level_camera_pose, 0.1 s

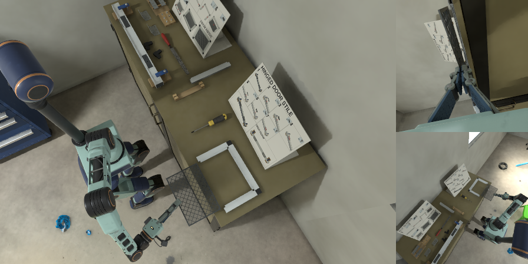R -110 1335 168, 68 0 74, -1 100 0, 1. Base. Camera 1355, -1 93 37, 100 1 0
R473834292568500574499600500001 B500500500

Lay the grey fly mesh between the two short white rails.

R473836293567500574500600500000
